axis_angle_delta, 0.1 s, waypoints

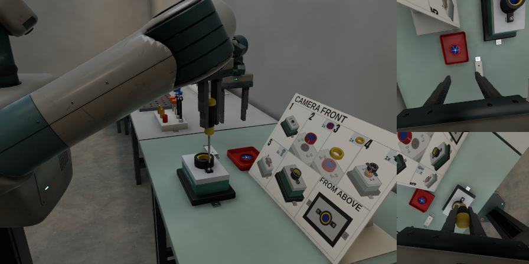R 508 111 230, 0 0 -100, -77 -64 0, 29. L 616 397 137, 0 0 -100, -97 -26 0, 75. Base. Camera 449 -659 511, 3 93 -37, 100 -4 -1

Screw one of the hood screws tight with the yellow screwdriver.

right position: 0.2 0.0 0.0; rotation: 0.00 0.00 1.00 37.5; gripper: 2.0
left position: 0.0 0.0 0.0; rotation: 0.32 0.53 0.79 0.3
base: 0.0 0.0 0.0
